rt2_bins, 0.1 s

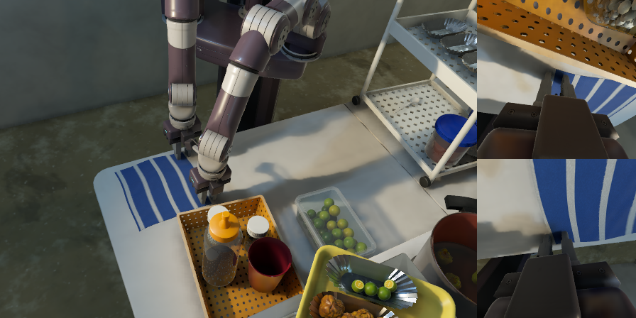R 397 -40 13, 0 0 -100, 73 -68 0, 22. L 515 85 15, -8 -8 -99, 74 -67 0, 21. Camera 1142 304 907, -65 -15 -74, -33 94 9

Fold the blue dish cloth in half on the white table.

0 128 128 128 128 128 128 196 128 128 128 128 127 128 197
